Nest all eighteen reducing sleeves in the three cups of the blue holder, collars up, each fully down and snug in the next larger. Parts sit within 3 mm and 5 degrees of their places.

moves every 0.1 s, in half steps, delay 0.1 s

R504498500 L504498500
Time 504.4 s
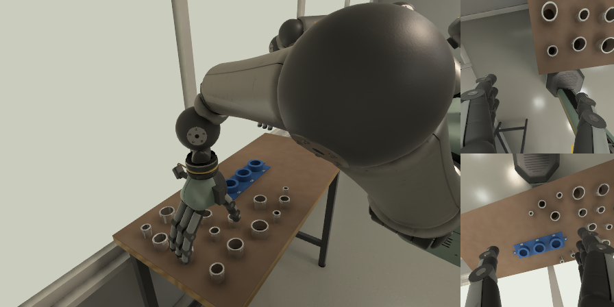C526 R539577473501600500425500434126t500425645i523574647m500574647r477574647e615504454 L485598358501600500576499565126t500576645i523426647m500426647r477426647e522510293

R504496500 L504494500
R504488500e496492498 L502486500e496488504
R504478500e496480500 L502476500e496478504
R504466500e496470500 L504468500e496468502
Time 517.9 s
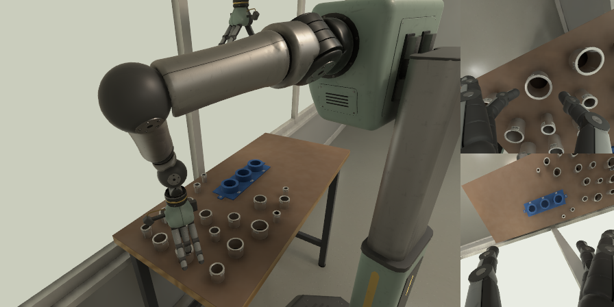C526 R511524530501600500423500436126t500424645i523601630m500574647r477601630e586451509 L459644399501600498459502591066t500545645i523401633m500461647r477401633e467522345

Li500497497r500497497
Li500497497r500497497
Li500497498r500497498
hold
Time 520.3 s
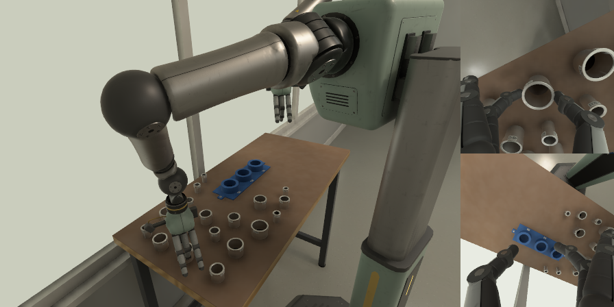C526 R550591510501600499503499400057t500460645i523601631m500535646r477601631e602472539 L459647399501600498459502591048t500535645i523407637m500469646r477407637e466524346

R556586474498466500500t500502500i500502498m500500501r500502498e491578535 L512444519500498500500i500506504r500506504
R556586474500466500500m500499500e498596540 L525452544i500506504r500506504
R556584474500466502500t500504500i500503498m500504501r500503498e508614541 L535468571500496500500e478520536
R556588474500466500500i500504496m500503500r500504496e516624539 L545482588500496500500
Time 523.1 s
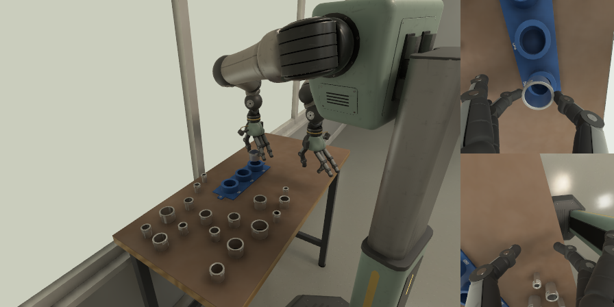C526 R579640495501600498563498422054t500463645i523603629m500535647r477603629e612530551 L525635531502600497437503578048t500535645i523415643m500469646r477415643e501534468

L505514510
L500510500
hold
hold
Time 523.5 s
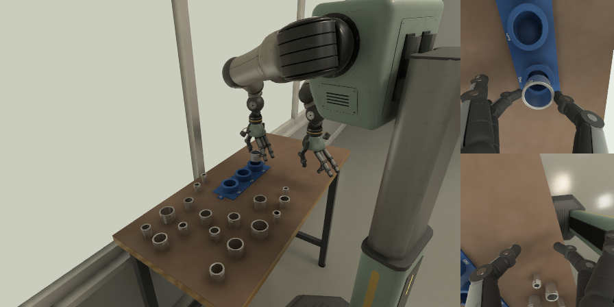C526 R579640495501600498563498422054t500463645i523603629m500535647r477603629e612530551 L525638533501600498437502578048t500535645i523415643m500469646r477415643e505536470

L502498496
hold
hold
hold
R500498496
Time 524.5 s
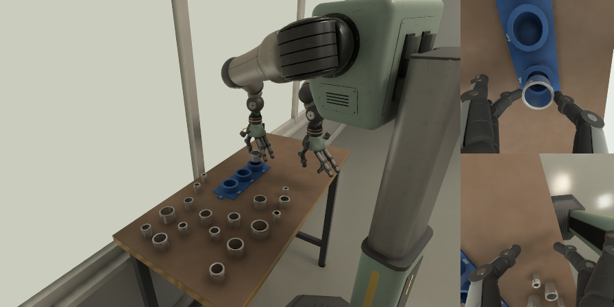C526 R579639495501600498563498422054t500463645i523603629m500535647r477603629e612530551 L525638532501600498437502578048t500535645i523415643m500469646r477415643e504536469

hold
hold
L500500496
L499506492
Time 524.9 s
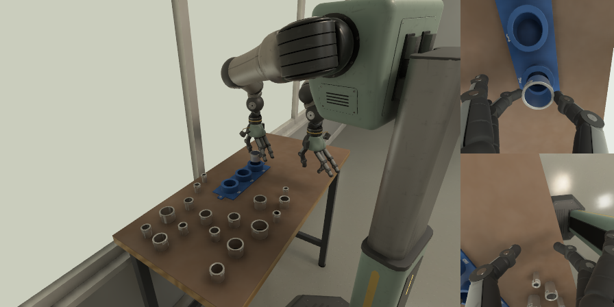C526 R579639495501600498563498422054t500463645i523603629m500535647r477603629e611530551 L525638532501600498437502577048t500535645i523415643m500469646r477415643e504536469

L499510492
L499512494
L500512496
L502512496
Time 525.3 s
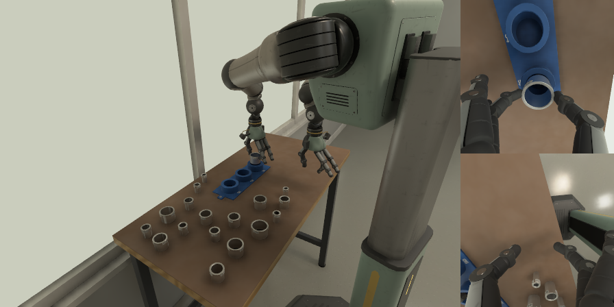C526 R579639495501600498563498422054t500463645i523603629m500535647r477603629e611530551 L525641532501600498437502577048t500535645i523415643m500469646r477415643e505538469

L500512496
L500514496
L500514496
L500516496
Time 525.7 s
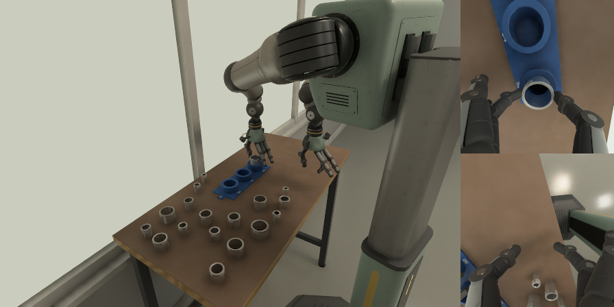C526 R579639495501600498563498422054t500463645i523603629m500535647r477603629e611530551 L525645532501600498437502577048t500535645i523415643m500469646r477415643e507540469

L500514496
L500510496
L500504498
hold
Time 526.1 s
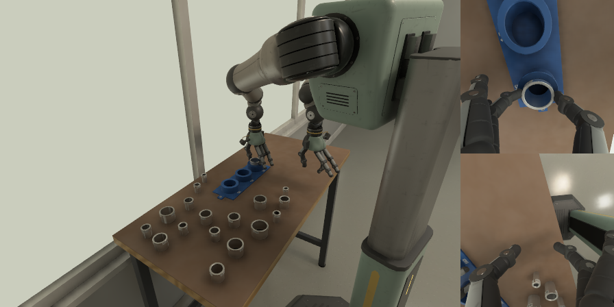C526 R579639495501600498563498422054t500463645i523603629m500535647r477603629e611530551 L525647532501600498437502577048t500535645i523415643m500469646r477415643e508541469

L500498496
hold
Lt500491498i500499499r500499499
L500500496t500495499m500507498
Lt500501500i500499500m500500501r500499500
Li500500501m500499500r500500501
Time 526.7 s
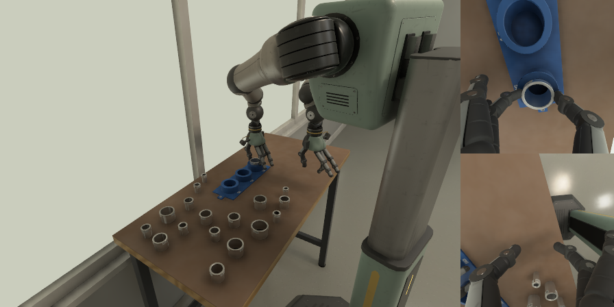C526 R579639495501600498563498422054t500463645i523603629m500535647r477603629e611530551 L525648532501600498437502577049t500535645i523415642m500469646r477415642e509541469

Lt500501500
Lt500501500m500499500
Lt500502500i500499500m500498500r500499500
L502492496t500506500i500496497m500493500r500496497
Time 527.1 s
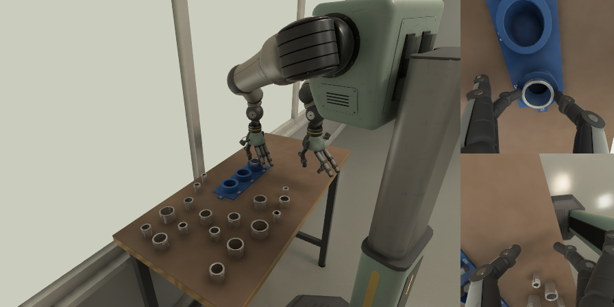C526 R579639495501600498563498422054t500463645i523603629m500535647r477603629e611530551 L525648532501600498437502577051t500537645i523417644m500468646r477417644e509541469

L502482496t500503500i500490493m500495500r500490493
L499470490t500503500i500489493m500496500r500489493
L498462480t500505500i500489492m500495500r500489492
L498468458t500507500i500492493m500493500r500492493
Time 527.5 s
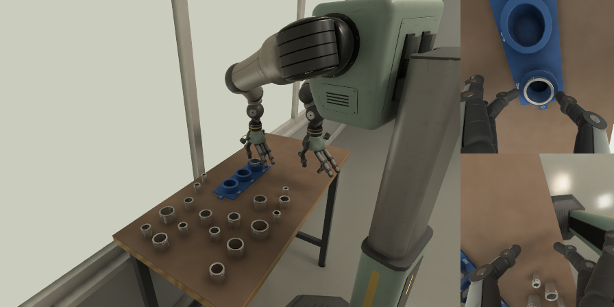C526 R579639495501600498563498422054t500463645i523603629m500535647r477603629e612530551 L525643531501600498437502577060t500540645i523406636m500462646r477406636e503538468

L497482430t500505500i500493494r500496497
L495490408e421496450
L496496398m500499500r500496497e424498443
L495500396r500496497
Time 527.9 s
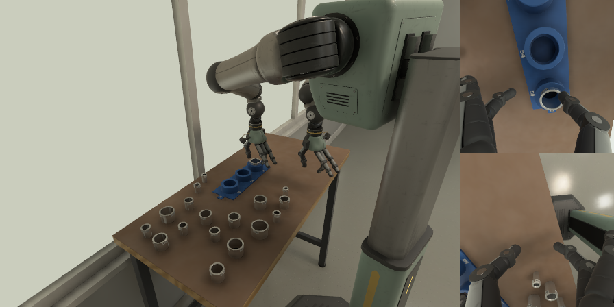C526 R579639495501600498563498422054t500463645i523603629m500535647r477603629e611530551 L524640515500600499437501577071t500545645i523400632m500456646r477403634e486537458

L497502394r500496496
L497500396i500498498r500497497
L495500396r500496496
L495500394r500496496
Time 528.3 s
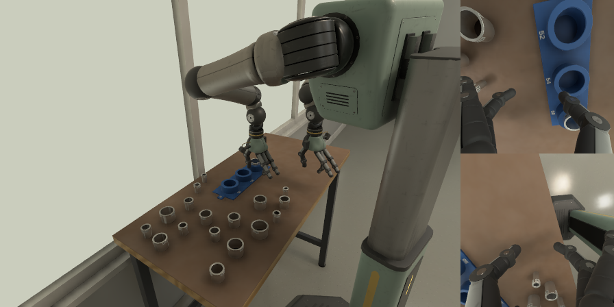C526 R579639495501600498563498422054t500463645i523603629m500535647r477603629e612530551 L522640493500600499437501577072t500545645i523399631m500456646r477401633e473539444

L497502394
L497502396i500497497
L495500394
L495500394e467498435
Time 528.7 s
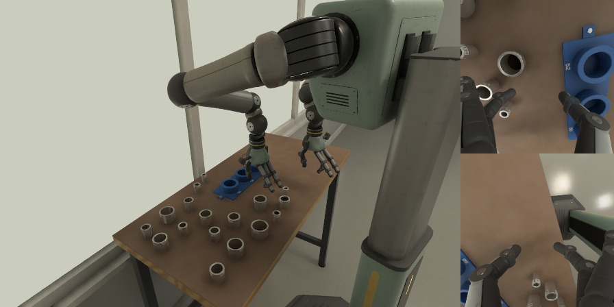C526 R579639494501600498563498422054t500463645i523603629m500535647r477603629e612530551 L521640470501600499437501577072t500545645i523399631m500456646r477401633e465540430

L497500394
L498500398
L497502394
L496502398r500496496
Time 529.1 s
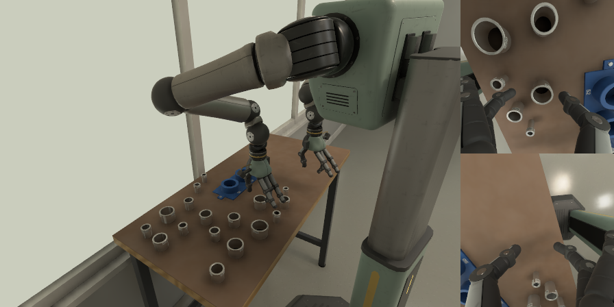C526 R579639494501600498563498422054t500463645i523603629m500535647r477603629e612530551 L520640447501600499437502577072t500545645i523399631m500456646r477401633e459541414

L495502396
L497502410
L500506426
L501512450r500496496
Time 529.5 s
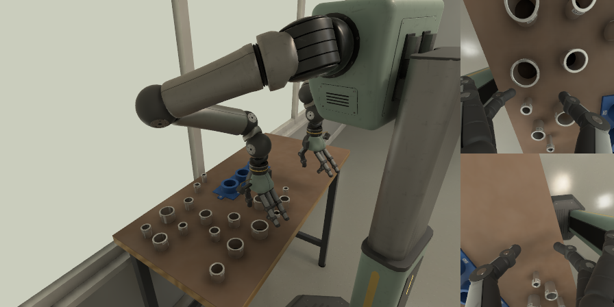C526 R579639494501600498563498422054t500463645i523603629m500535647r477603629e612530551 L519641427501600499437502577072t500545645i523399631m500456646r477402633e456541395

L499516472
L499512490
L502506500
Lr500496496
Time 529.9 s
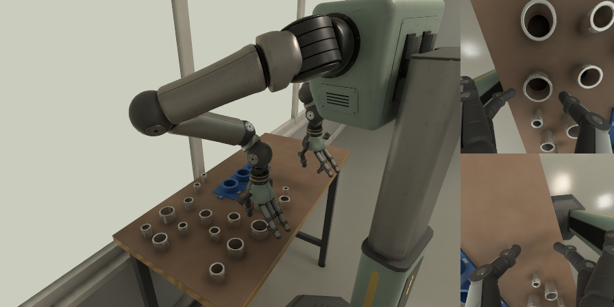C526 R579639494502600498563498422054t500463645i523603629m500535647r477603629e612530551 L518644421501600498437502577072t500545645i523399631m500456646r477402633e457542390

hold
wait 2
Lr500496496
L504500502
hold
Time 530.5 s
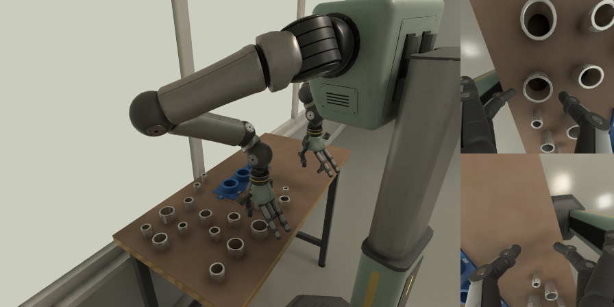C526 R579639494502600498563498422054t500463645i523603629m500535647r477603629e612530551 L518644422501600498437502577072t500545645i523399631m500456646r477402633e457542391

hold
L502500500i500498498m500501500r500495496
L502506498t500499500i500497497
L504514498t500498500i500498498m500502500e500502504
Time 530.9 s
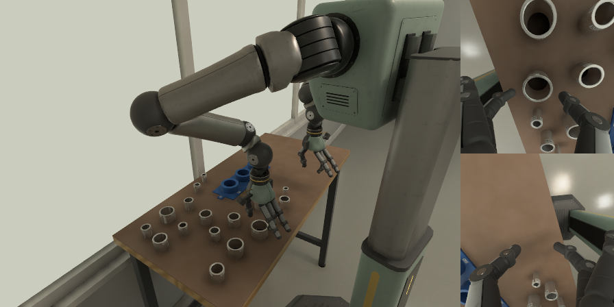C526 R579639494502600498563498422054t500463645i523603629m500535647r477603629e612530551 L519645422501600498437502577071t500545645i523400631m500456646r477401633e457543391

L504520498m500503500
L502520498t500494500i500500499m500509500r500501500
L502518498t500498500i500497497m500503500r500499499
L504510498t500495500m500504500
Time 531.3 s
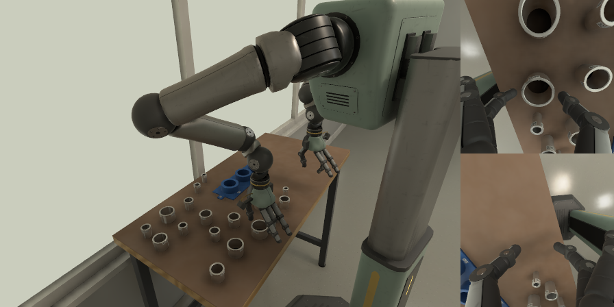C526 R579639494502600498563498422054t500463645i523603629m500535647r477603629e612530551 L519649422501600498437502577063t500542645i523402633m500462646r477400632e457544391

L502504498t500495500m500505500
Lr500497497
L502500500t500495500m500505500
Lt500501500m500505500
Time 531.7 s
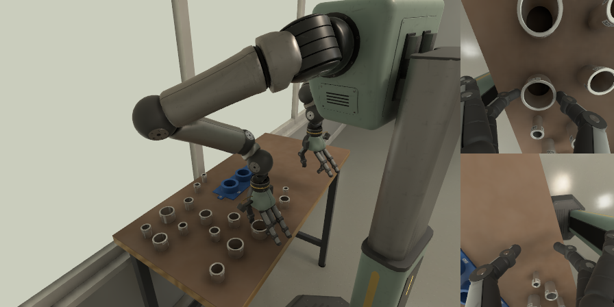C526 R579639494502600498563498422054t500463645i523603629m500535647r477603629e612530551 L519650421501600498437502577055t500538645i523401632m500466646r477400632e458545391

Lt500498500i500497497m500504500
Lt500494499i500499499m500509498r500499499
Lt500489498i500502502m500514497r500502502
L502496500i500505504m500514497r500505504
L502486500t500489498i500506504m500515497r500506505
L502472500i500506504r500506504
L501456508i500506504r500505503
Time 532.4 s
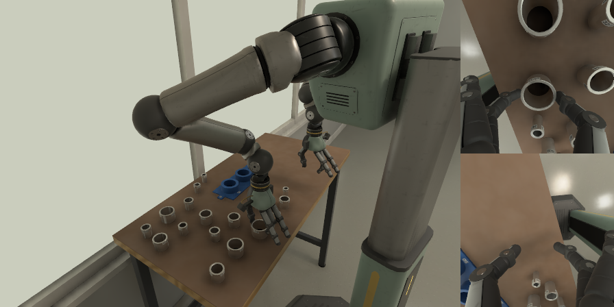C526 R579639494502600498563498422054t500463645i523603629m500535647r477603629e612530551 L519648422501600498437502577052t500537645i523407637m500468646r477406637e457544391

L500444520i500507504r500503502
L497452547i500507504
L494464577
L490480596i500505503e503480588
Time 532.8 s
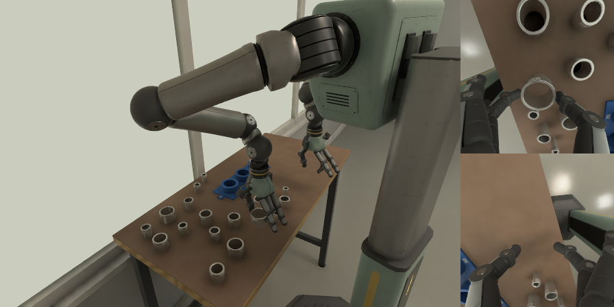C526 R579639494502600498563498422054t500463645i523603629m500535647r477603629e612530551 L518639429501600499437502577052t500537645i523415642m500468646r477414642e456539401

L489488606
L491492607
L491492605
L489492606
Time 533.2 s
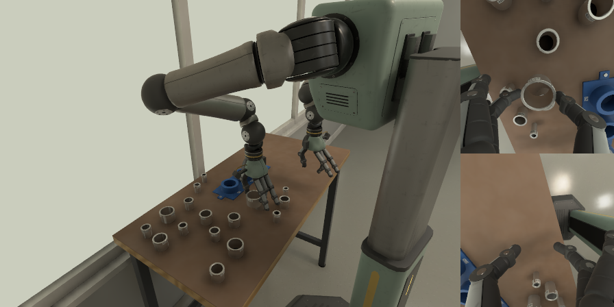C526 R579639495502600498563498422054t500463645i523603629m500535647r477603629e612530551 L516636452501600498437502577052t500537645i523419644m500468646r477413642e459536418

L488492604
L489490606
L489490606e529486567
L489492606e533486567
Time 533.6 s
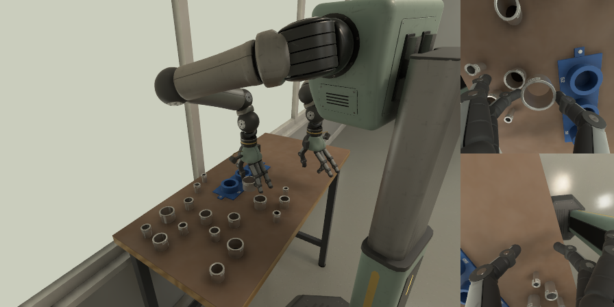C526 R579639494502600498563498422054t500463645i523603629m500535647r477603629e612530551 L513635475501600498437502577052t500537645i523419644m500468646r477413642e464534433

L488492604e537490565
L488492604
L490494600
L492500581
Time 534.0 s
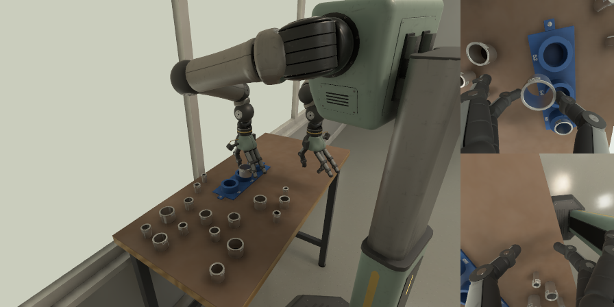C526 R579639495502600498563498422054t500463645i523603629m500535647r477603629e611530551 L511634499501600498437502577052t500537645i523419644m500468646r477413642e473533447

L492506563
L495512535
L497516512
L500510500
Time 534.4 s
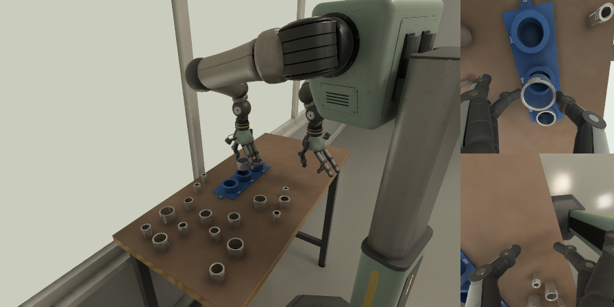C526 R579639495501600498563498422054t500463645i523603629m500535647r477603629e611530551 L510636511501600498437502577052t500537645i523419644m500468646r477413641e479534453

L500502496
hold
hold
L502498498
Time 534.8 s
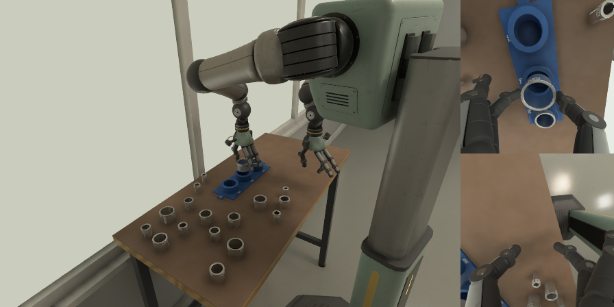C526 R579639494501600498563498422054t500463645i523603629m500535647r477603629e612530551 L509638511501600498437502578052t500537645i523419644m500468646r477413641e479534452

hold
hold
hold
hold
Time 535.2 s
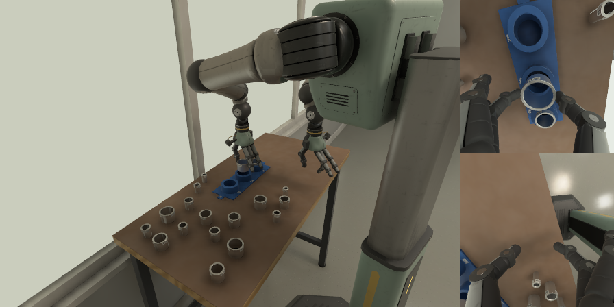C526 R579639495501600498563498422054t500463645i523603629m500535647r477603629e612530551 L509638511501600498437502577052t500537645i523419644m500468646r477413641e479534453

L500498496
hold
L500498496
hold
hold
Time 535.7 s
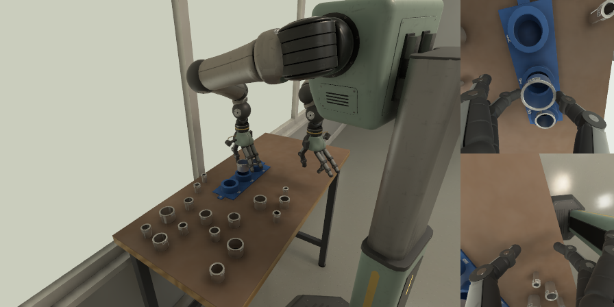C526 R579639495501600498563498422054t500463645i523603629m500535647r477603629e612530551 L509638511501600498437502577052t500537645i523419644m500468646r477413641e479534452

hold
L502502496
L502506496
L502510498
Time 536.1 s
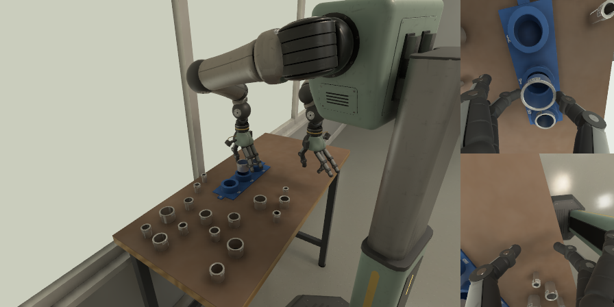C526 R579639495501600498563498422054t500463645i523603629m500535647r477603629e612530551 L509638510501600498437502577052t500537645i523419644m500468646r477413641e479535452

L502512498
L500512498
L500512498
L500514498
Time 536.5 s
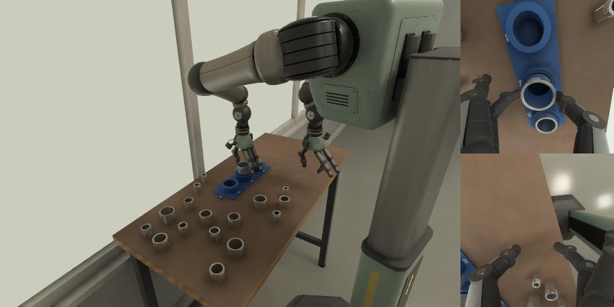C526 R579639495501600498563498422054t500463645i523603629m500535647r477603629e612530551 L509642511501600498437502577052t500537645i523419644m500468646r477413641e480537453

L500514498
L500514498
L502516498
L502514498
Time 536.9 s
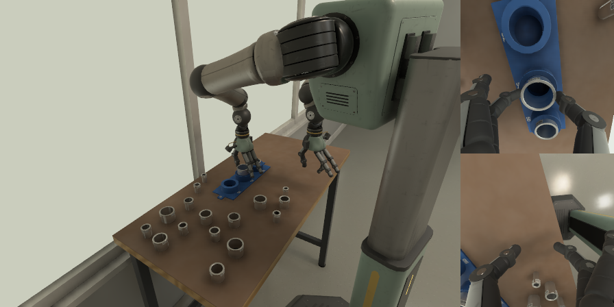C526 R579639495501600498563498422054t500463645i523603629m500535647r477603629e612530551 L509645511501600498437502577052t500537645i523419644m500468646r477413641e481539453

L500508498
L500502496
hold
hold
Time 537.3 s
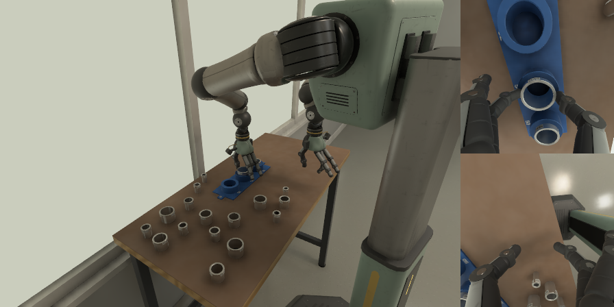C526 R579639495501600498563498422054t500463645i523603629m500535647r477603629e612530551 L509647510501600498437502577052t500537645i523419644m500468646r477413641e482540453

hold
L502500498t500495500m500508499r500499499
Lt500501500m500501500r500499500
L502500498m500499500
Lr500499499
Lt500501500m500499500
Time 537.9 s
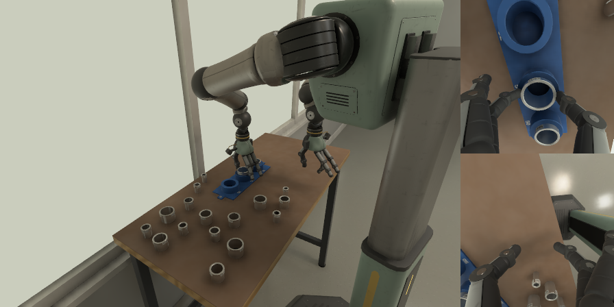C526 R579639494501600498563498422054t500463645i523603629m500535647r477603629e612530551 L509648511501600498437502577055t500539645i523419644m500467646r477413641e482540453

L500498496m500498500r500501501
L500486496t500505500i500499499m500494500
L500472496t500502500i500493496m500495500r500495497
L500464484t500504500i500489494m500494500r500492495
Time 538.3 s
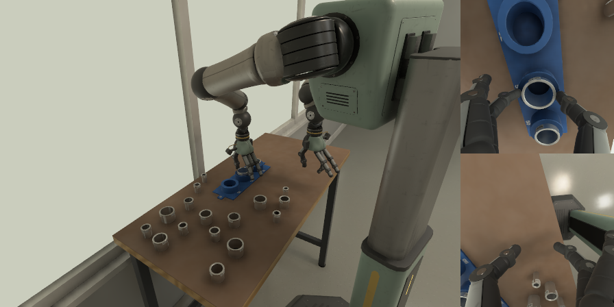C526 R579639495501600498563498422054t500463645i523603629m500535647r477603629e612530551 L509646510501600498437502577060t500541645i523419644m500463646r477413641e481538453

L499464466t500502500i500487491r500490493
L494474436t500501500i500489493r500492494
L491488408i500495496m500499500r500492494
L489496393i500495496e447496429
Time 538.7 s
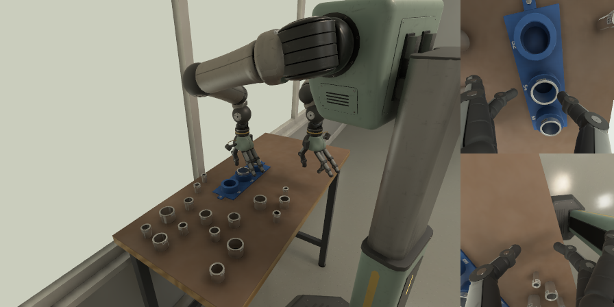C526 R579639495501600498563498422054t500463645i523603629m500535647r477603629e612530551 L508640501500600498437501577066t500543645i523405636m500459646r477403634e472536443

L491500388i500493494r500496496e450494427
L491500388
L490500386r500496496
L491500388r500498498
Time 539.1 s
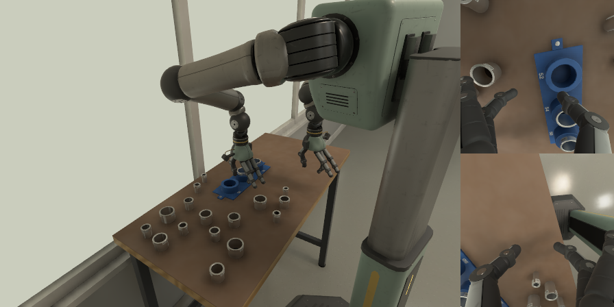C526 R579639494501600498563498422054t500463645i523603629m500535647r477603629e612530551 L506640477501600499437501577066t500543645i523399630m500459646r477402633e461535426

L492502386i500499499
L492502386
L491500388r500497498
L490500386
